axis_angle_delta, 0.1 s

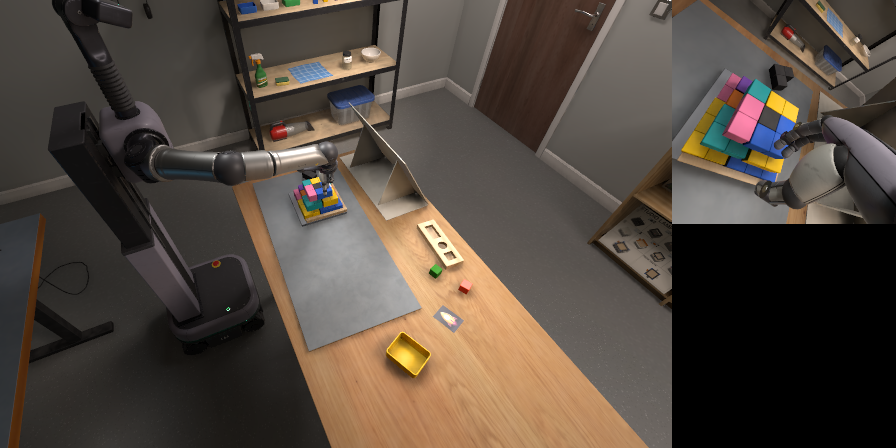R 569 -263 967, -11 -23 -97, 41 88 -25, 39, tips 12 14 105, 20 64 106, 5 65 106, -9 34 55. Base. Camera 248 -1102 1820, 26 60 -76, 91 -41 -1

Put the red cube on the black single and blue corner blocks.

position: -0.9 -7.2 -2.0; rotation: 0.26 -0.17 -0.95 16.8; gripper: 3.9; thumb: 0.0 0.1 0.0; index: 0.0 0.0 0.0; middle: 0.0 0.0 0.0; ring: 0.0 0.0 -0.1
base: 0.0 0.0 0.0
